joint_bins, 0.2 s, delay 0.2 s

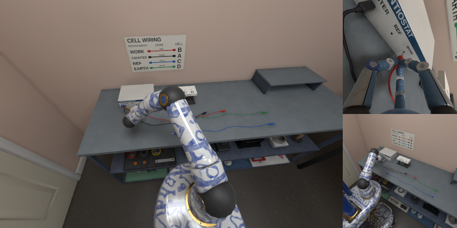R joints -16 60 34 94 58 -60 11, 654 301 53, 85 -8 -52, 18 -88 44, 4, tips 0 -13 146, 3 2 142, -12 7 146. Torso joints 586. Base. Camera 17 144 726, 64 -7 -77, -11 -99 0

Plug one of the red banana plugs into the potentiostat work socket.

128 130 127 124 128 130 126 0 128 128 128 128 128 128 128 128 128 128 128 128 128
